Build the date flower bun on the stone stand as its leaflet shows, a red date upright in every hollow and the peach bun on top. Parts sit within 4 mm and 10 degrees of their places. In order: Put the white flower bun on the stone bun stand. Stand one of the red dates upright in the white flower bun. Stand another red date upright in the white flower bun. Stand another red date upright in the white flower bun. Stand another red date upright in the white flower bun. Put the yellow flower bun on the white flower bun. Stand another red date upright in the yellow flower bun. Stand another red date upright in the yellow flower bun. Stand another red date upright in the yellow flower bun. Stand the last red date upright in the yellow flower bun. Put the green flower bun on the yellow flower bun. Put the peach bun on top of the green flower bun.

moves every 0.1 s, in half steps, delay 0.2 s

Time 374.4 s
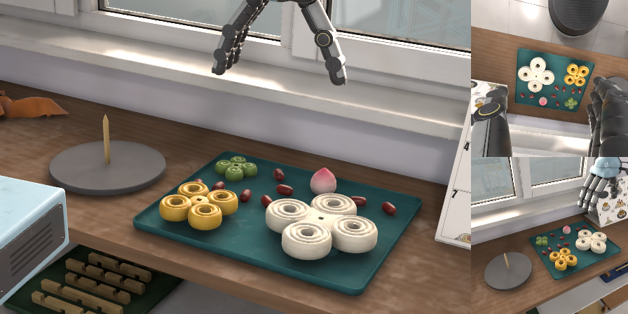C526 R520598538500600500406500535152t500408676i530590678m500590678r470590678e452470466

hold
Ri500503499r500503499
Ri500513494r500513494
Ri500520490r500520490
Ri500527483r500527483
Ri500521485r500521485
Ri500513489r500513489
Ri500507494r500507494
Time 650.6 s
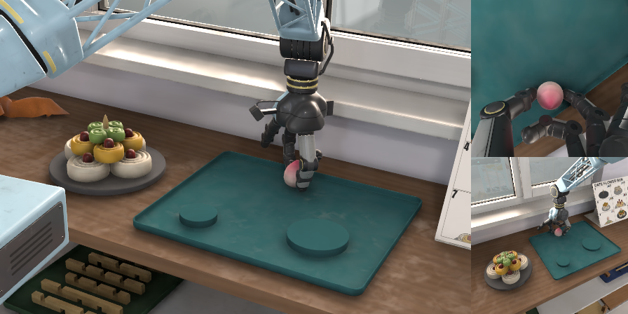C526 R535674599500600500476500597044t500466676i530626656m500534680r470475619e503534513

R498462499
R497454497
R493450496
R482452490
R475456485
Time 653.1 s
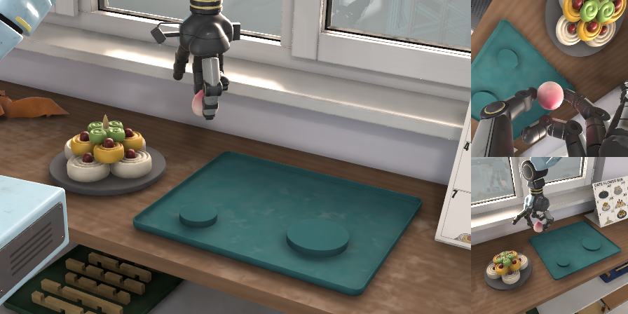C526 R488638601500600500476500597044t500466676i530626656m500534680r470475619e477501508

R449496508
R447494512
R447496514
R448498510
R448498510
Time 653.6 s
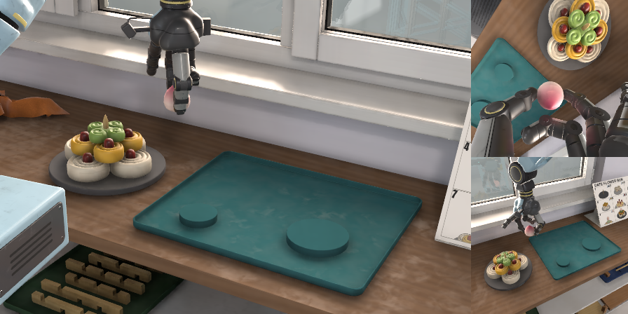C526 R474637604500600500476500597044t500466676i530626656m500534680r470475619e471499511

R448498510
R447500512
R448500510
R448500510
R451500509e483502511
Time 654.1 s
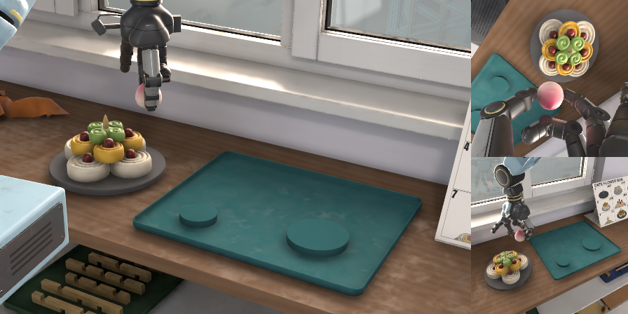C526 R460637607500600500476500597044t500466676i530626656m500534680r470475619e465497515

R452500511e485502512
R451500513e482502515
R450500517e479504518
R452504516e479506518
R466516512e487510521
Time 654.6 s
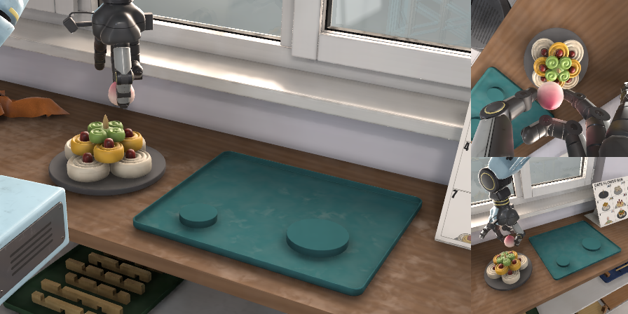C526 R446637610500600500476500597044t500466676i530626656m500534680r470475619e459497519

R480526508e494514519
R490526505e497514514
R493516502e499508508
R496506499e501502504
Re502500501
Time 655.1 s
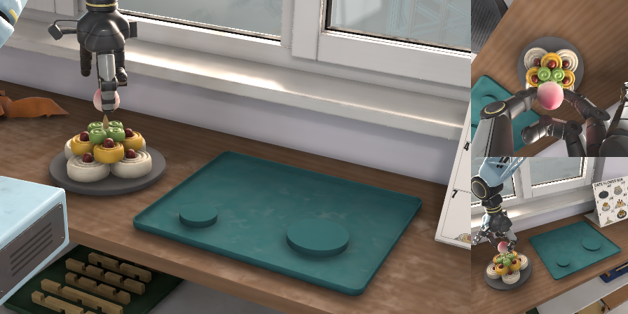C526 R439642613500600500476500597044t500466676i530626656m500534680r470475619e456501524

hold
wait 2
R500500500
R500502500
R499504502
R499506502
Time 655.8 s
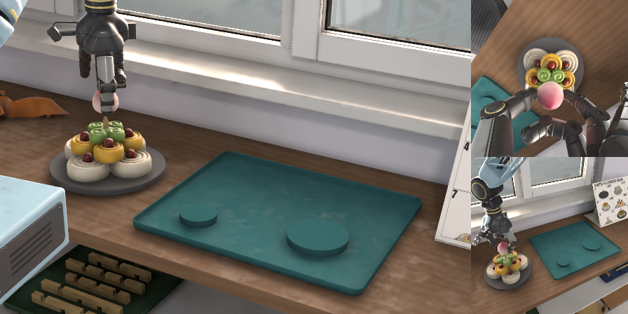C526 R439642613500600500476500597044t500466676i530626656m500534680r470475619e456501524

R499508502
R500508500
R500508500
R500508500
R500508500
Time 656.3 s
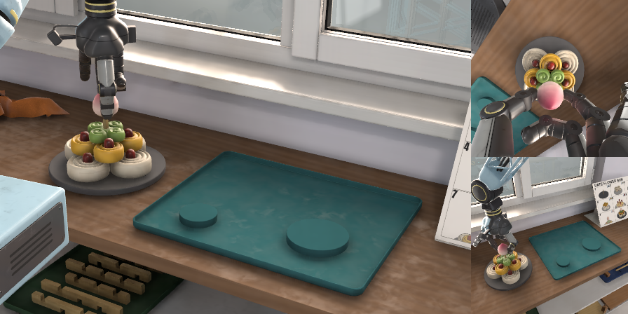C526 R439644613500600500476500597044t500466676i530626656m500534680r470475619e456502525

R500508500
R498508499
R498508499
R498510499
R500510500
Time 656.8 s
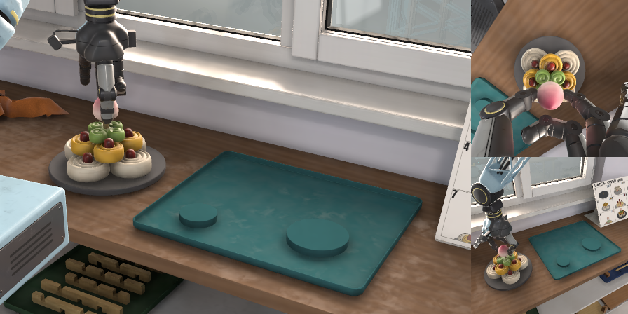C526 R439646614500600500476500597044t500466676i530626656m500534680r470475619e456503526

R500508500
R500508500
R500508500
R500508500
R500508500
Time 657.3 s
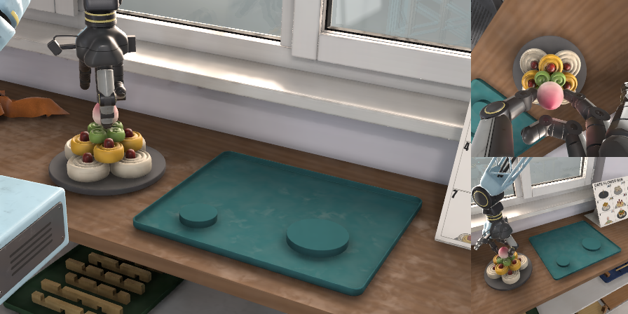C526 R439649613500600500476500597044t500466676i530626656m500534680r470475619e456504528

R502508501
R502508501
R500508500
R500498500
hold
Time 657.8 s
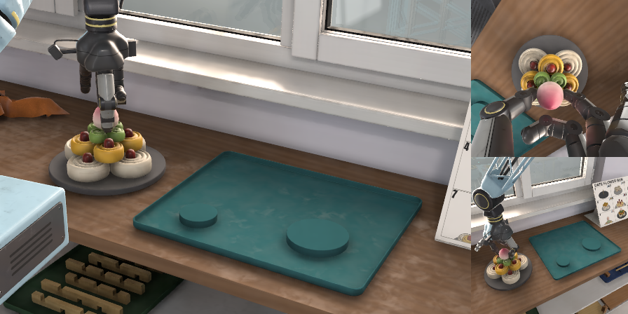C526 R439651613500600500476500597044t500466676i530626656m500534680r470475619e457505529

hold
hold
hold
hold
R499500502t500488501m500509501
Rt500483502m500510501
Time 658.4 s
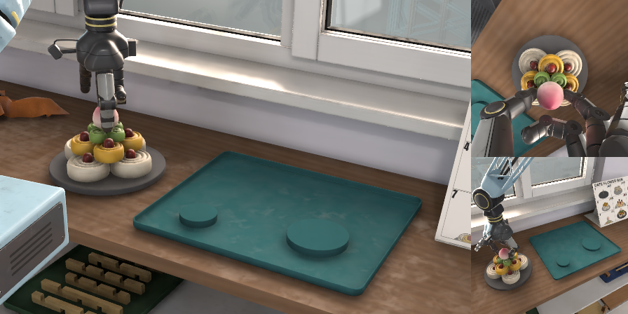C526 R439651613500600500476500597044t500466676i530626656m500534680r470475619e457505528

Rt500483502m500510501
Rt500485500m500507500
Rt500489499m500505499
Rt500493498m500504498
Rt500497499m500504498
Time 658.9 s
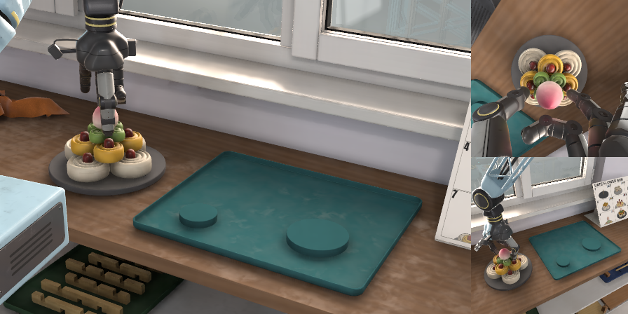C526 R439651614500600500476500597074t500448677i530626656m500545681r470475619e456505529

Rm500505498
Rm500506499
Rm500505500
hold
Rm500502500
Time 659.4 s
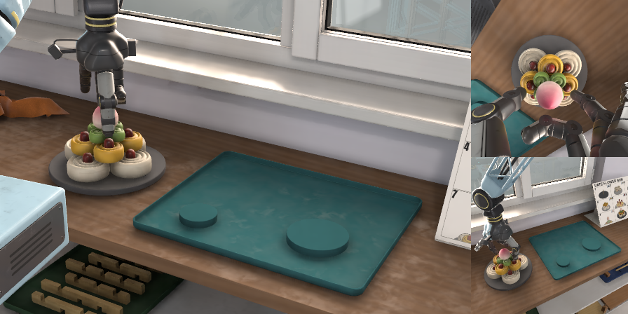C526 R439651614500600500476500597085t500443676i530626656m500552678r470475619e456505529

hold
R500494500
R500488500
R501476498
R501464498
R501452498
R500448500
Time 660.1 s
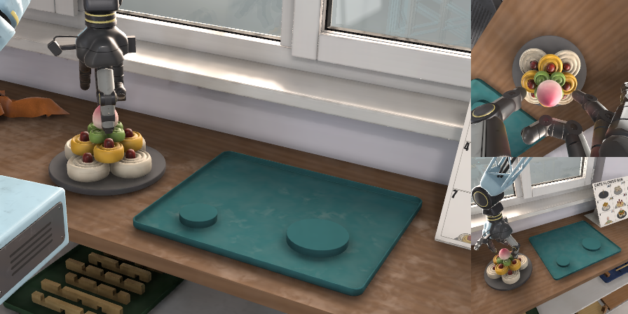C526 R439648614500600500476500597088t500443676i530626656m500555678r470475619e456504527

R500444500
R500444500
R503446499
R506450496
R519458487500502500500
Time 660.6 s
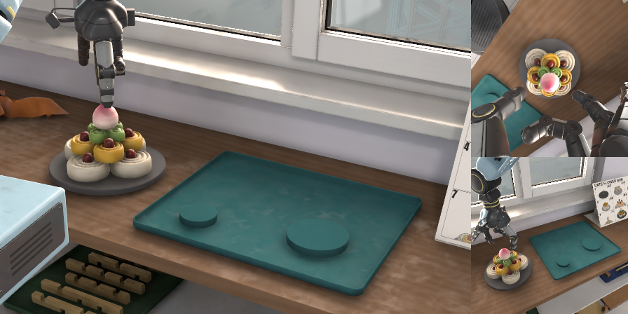C526 R439634613500600500476500597088t500443676i530626656m500555678r470475619e455497521

R530466479500504500500
R538472475500506500500
R541478474498506499500e517486470
R543486474498506499500
R545492473500506500500
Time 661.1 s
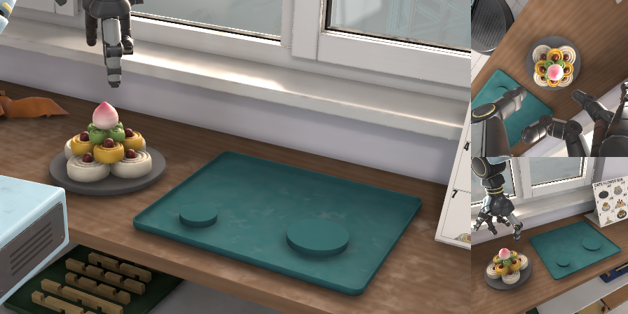C526 R445623609500600501479499598088t500443676i530626656m500555678r470475619e455491513

R545494473500506500500
R544496471
R546500471500506500500
R546500471500506500500
R546500471498506499500
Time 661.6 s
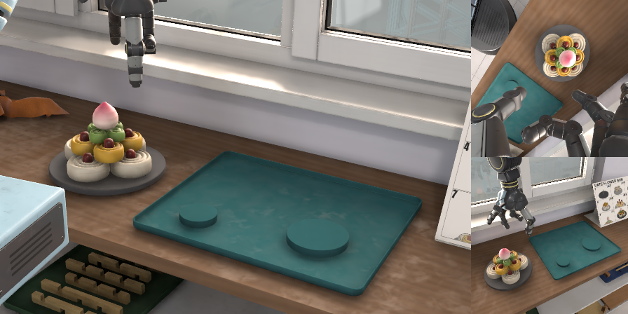C526 R456621602500600500484500599088t500443676i530626656m500555678r470475619e459488505

R544500469498506499500
R544500469500506500500
R543498466500506500500
R544500469500506500500
R546502471500506500500
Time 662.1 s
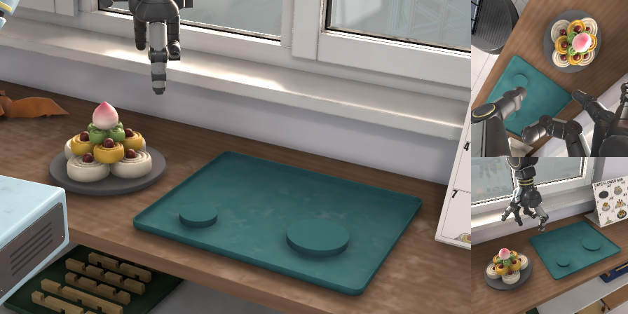C526 R468621594500600500489500599088t500443676i530626656m500555678r470475619e461485499

R546500471500506500500
R543496472500506500500
R540496476498506499500e517498480
R537500479498504499500e516500484
R527502484500504500500
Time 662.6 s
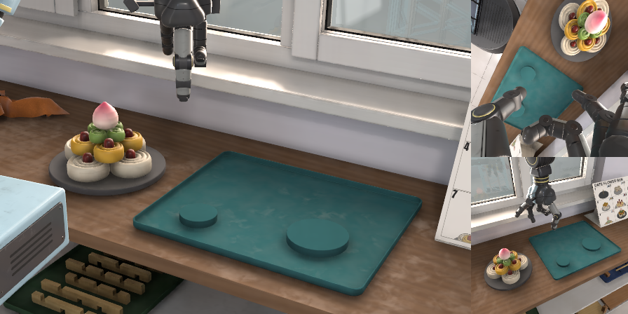C526 R480621586500600501495499600088t500443676i530626656m500555678r470475619e464483493

R514500490
R504500495
hold
hold
hold
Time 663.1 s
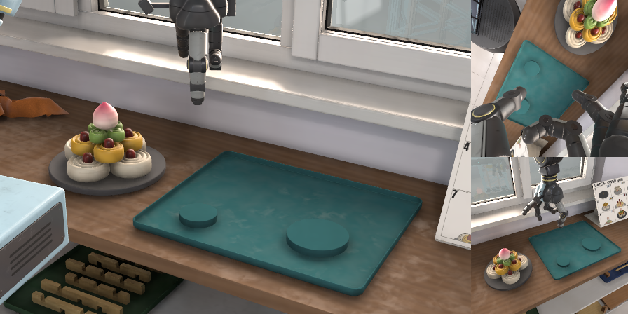C526 R486621582500600500498500600088t500443676i530626656m500555678r470475619e466483490

hold
hold
hold
hold
hold
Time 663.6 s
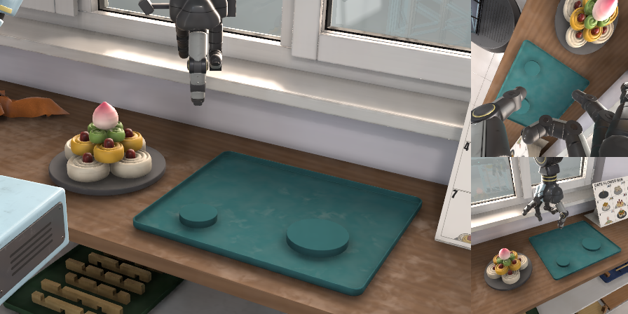C526 R487621582500600500498500600088t500443676i530626656m500555678r470475619e466483490

hold
hold
hold
hold
hold
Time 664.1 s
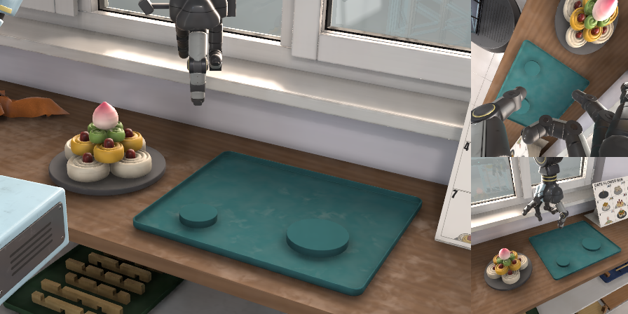C526 R486621582500600500498500600088t500443676i530626656m500555678r470475619e466483490

done
